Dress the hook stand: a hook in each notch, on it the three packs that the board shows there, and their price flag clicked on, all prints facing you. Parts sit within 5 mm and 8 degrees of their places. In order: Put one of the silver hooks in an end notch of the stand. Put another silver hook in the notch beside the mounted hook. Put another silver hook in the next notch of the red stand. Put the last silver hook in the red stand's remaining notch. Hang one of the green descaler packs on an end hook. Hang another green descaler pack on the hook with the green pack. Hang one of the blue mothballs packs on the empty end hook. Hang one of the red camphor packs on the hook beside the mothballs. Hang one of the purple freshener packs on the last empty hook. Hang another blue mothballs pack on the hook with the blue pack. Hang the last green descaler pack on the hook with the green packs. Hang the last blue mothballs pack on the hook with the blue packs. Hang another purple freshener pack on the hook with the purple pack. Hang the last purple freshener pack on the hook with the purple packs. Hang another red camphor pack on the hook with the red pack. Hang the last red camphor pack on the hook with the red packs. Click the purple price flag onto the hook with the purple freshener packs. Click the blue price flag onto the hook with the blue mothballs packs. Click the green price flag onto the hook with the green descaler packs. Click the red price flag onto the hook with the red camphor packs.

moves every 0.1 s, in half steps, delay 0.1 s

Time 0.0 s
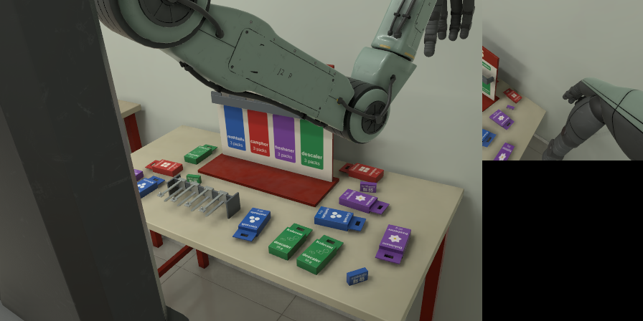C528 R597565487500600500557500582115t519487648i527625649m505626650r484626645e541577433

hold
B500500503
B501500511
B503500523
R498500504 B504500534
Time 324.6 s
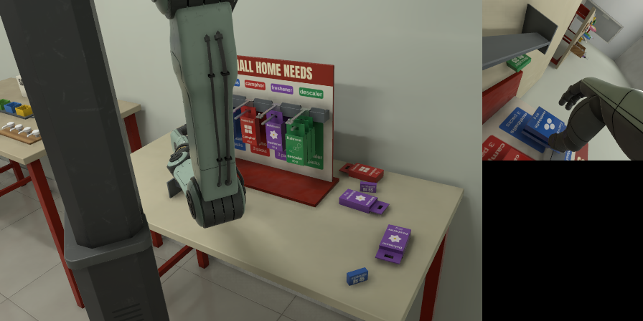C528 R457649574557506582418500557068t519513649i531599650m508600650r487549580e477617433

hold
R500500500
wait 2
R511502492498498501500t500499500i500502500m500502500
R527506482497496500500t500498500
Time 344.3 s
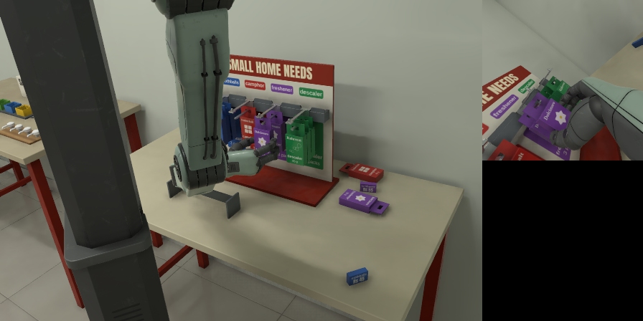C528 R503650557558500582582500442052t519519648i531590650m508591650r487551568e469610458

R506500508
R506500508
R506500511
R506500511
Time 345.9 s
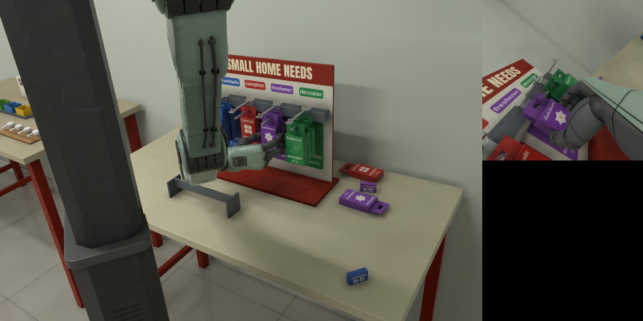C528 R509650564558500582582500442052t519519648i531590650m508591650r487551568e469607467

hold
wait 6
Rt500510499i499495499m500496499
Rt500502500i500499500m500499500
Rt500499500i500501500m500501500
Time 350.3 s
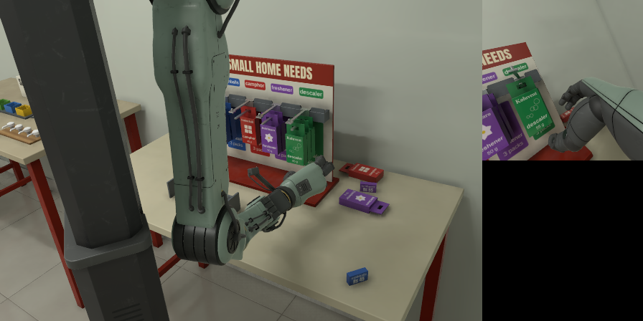C528 R533662532510535593593464503068t519512649i531600650m508599650r487548579e474616405

R543508508470490490500
R540508507473490490500
R534508505478492494500
R523508500484494495500
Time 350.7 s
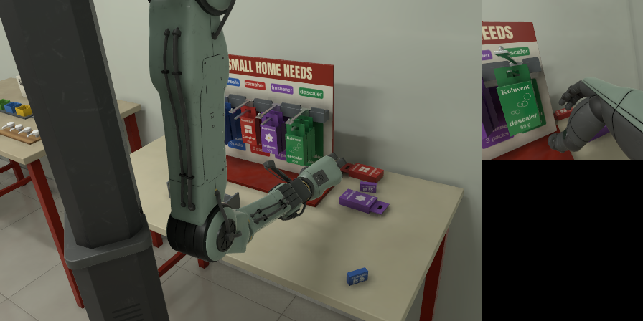C528 R542665533505554584590460520068t519512649i531600650m508599650r487548579e473616410

R514504499
R507500500496500498500
R502500499
hold
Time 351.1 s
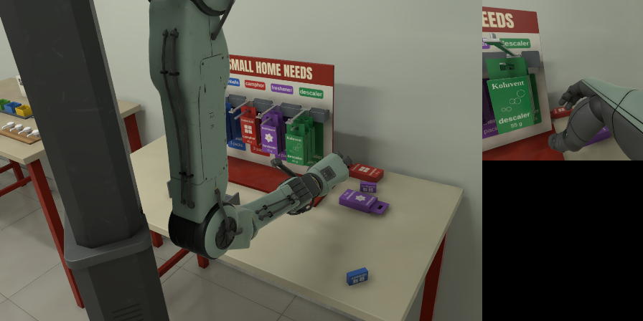C528 R546666533504560580588460526068t519512649i531600650m508599650r487548579e473616412

hold
hold
R510502500493496498500
R520504500485492496500
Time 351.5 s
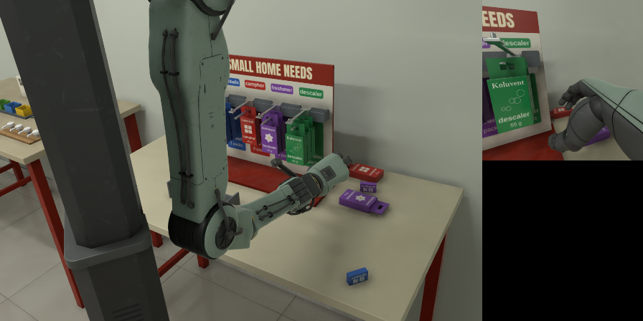C528 R546666533504561579588460526068t519512649i531600650m508599650r487548579e473616411

R526504498479490496500
R528506497475488494500
R529502498477486492500
R528502497477486492500
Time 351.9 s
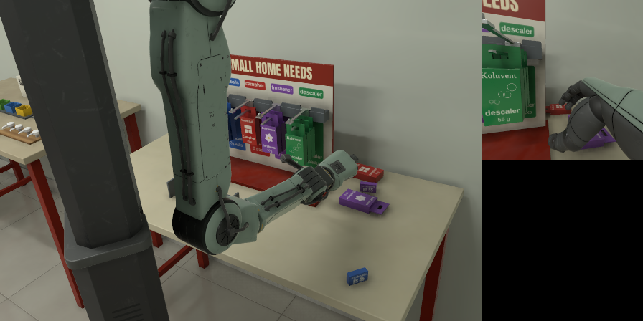C528 R551668533500573569583461540068t519512649i531600650m508599650r487548579e474617415

R528504497474486492500
R529502498472486493500
R528504497474488495500
R528506497474490495500
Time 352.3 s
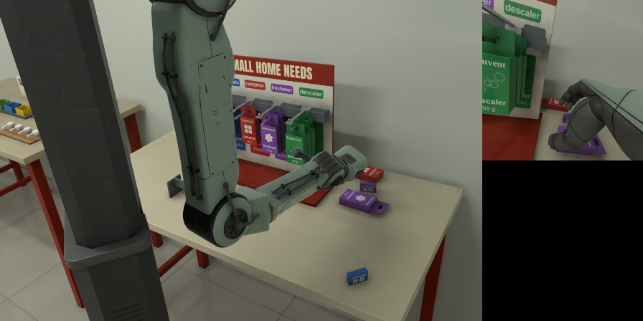C528 R557669531498585553576467556068t519512649i531600650m508599650r487548579e478617420

R525506496474488495500
R523504498472488496500
R526504498472490496500
R526504498472492496500
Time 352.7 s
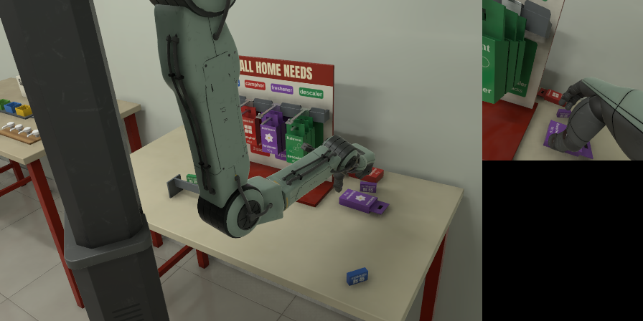C528 R563671530497594534569477569068t519512649i531600650m508599650r487548579e484617426

R525504496472492499500
R523504498473492500500
R523506498473492500500
R519512498476494501500
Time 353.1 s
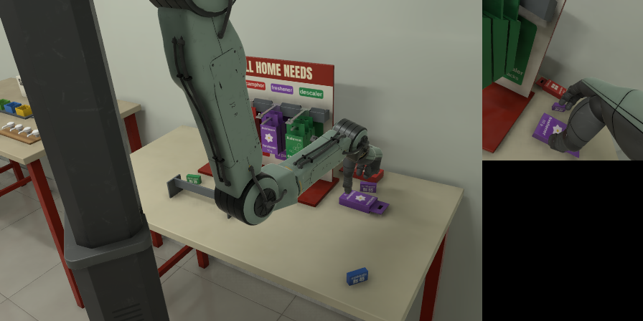C528 R569673528496599511564494577068t519512649i531600650m508599650r487548579e494616436

R513520500484496499500
R504526499
R502516499497500500500
R499504498
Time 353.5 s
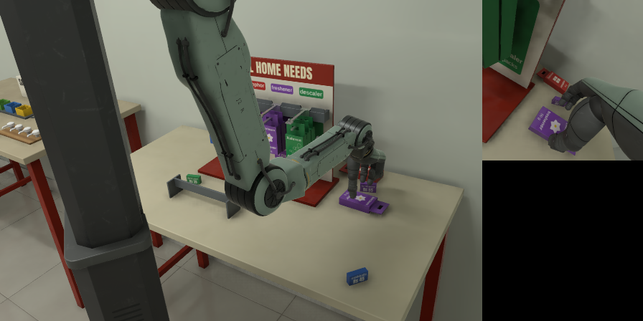C528 R571677527495600503563500578068t519512649i531600650m508599650r487548579e497615439

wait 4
R500500500
hold
hold
hold
R500504500
R499508498
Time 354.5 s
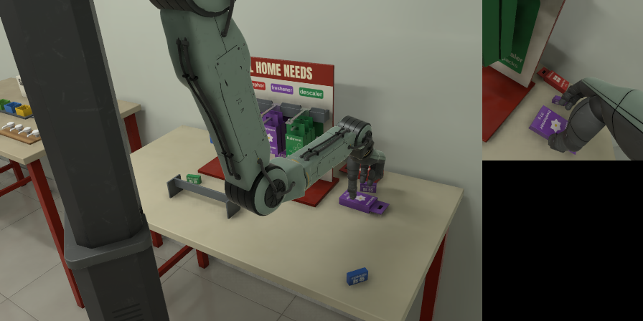C528 R571677527496600503563500578068t519512649i531600650m508599650r487548579e497615439

R499512498
R500512497
R500510497
R499510498
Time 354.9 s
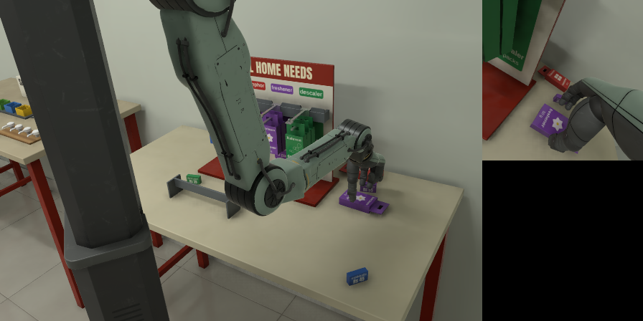C528 R571679527496600503563500578068t519512649i531600650m508599650r487548579e497615439

R499512498
R500512500
R500510500502500499500
R500510500
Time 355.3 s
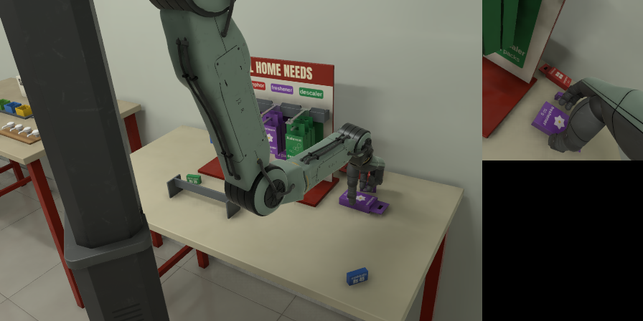C528 R571682527495600503563501578068t519512649i531600650m508599650r487548579e497615439

R499512498
R500512500
R500512500
R500512500
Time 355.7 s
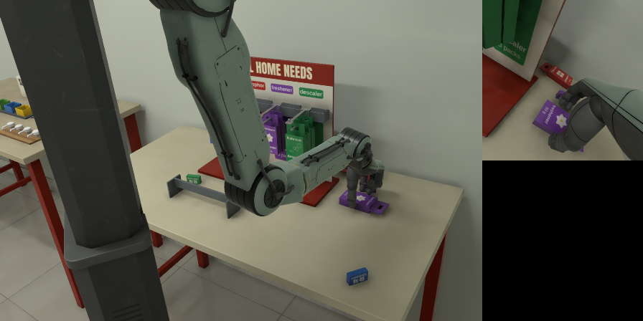C528 R570684527496600504563500578068t519512649i531600650m508599650r487548579e497615439

R500512500
R500510500
hold
hold
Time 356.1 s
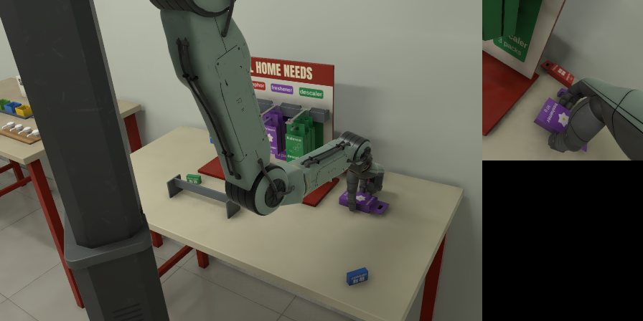C528 R570687527496600504563500578068t519512649i531600650m508599650r487548579e497615439

Rt500501500m500499500
Rt500505500i500496500m500496500
Ri500495500m500495500
Rt500505500i500495500m500495500
Rt500504500i500495500m500495500
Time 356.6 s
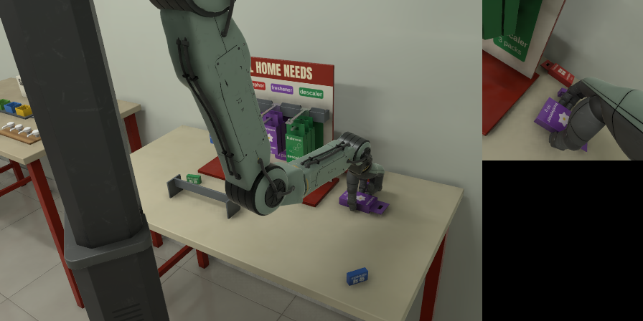C528 R570687527496600504563500578060t520516649i531596650m508595650r487548579e497615439

Rt500504500i500495500m500495500
Rt500499500i500494500m500499500
Rt500503500i499498500m500499500
Rt501510499i499497499m500496499r500500498
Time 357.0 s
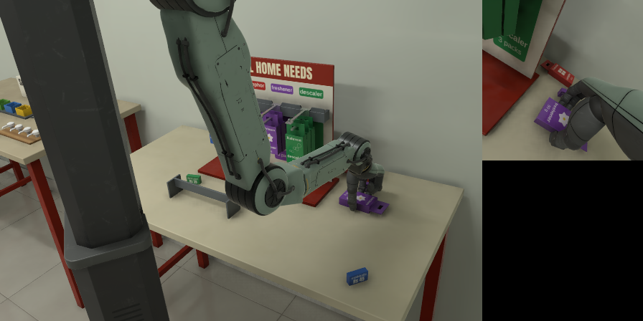C528 R570687527496600504563500578056t519517649i531591650m508592650r487548579e497615439

Rt501517498i499495499m500493498r500500496
Ri500493499
Rt501516498i500491499m500491498r500500496
Rr500500497
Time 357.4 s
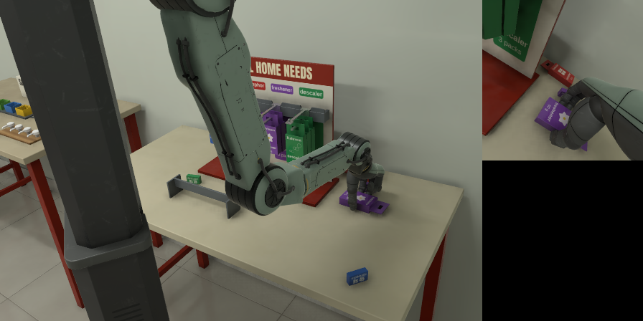C528 R570687527496600504563500578053t520520649i531591650m508591650r487548576e497615439

Rr500500497
Ri499492499m499492498r500501497
hold
Rr500501497
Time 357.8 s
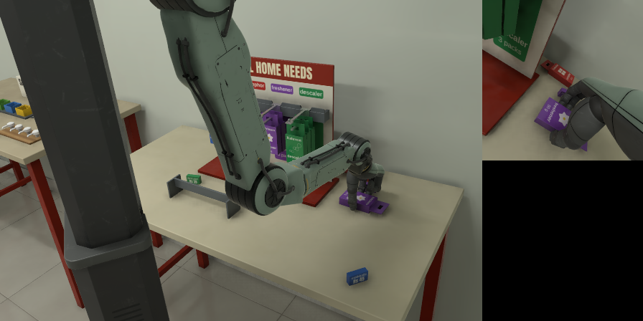C528 R570687527496600504563500578052t520519649i531591650m508591650r487549571e497615439

R499488498
R499470498r500501498
R486462491499498496500
R463468478500494490500r500502498
